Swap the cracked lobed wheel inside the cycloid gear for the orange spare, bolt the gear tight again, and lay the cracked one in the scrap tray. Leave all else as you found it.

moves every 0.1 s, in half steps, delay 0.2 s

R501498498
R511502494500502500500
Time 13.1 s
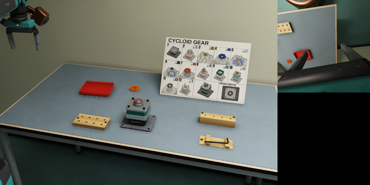C530 R371616557500600500401500515110

R528506491500506500500
R554512483500510500500
R579518477500514500496
R597526472500518500500
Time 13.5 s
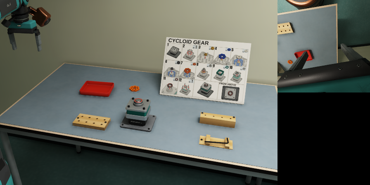C530 R374617556500600500401500516110

R605530467500520500500
R606530465500520500500
R606528465501520498497
R606528465501520498500
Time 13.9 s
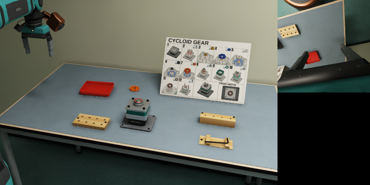C530 R390621552499600500404499527106

R606526465501520498500
R606528465501520498500
R604528466501520498497
R602528466499520497507
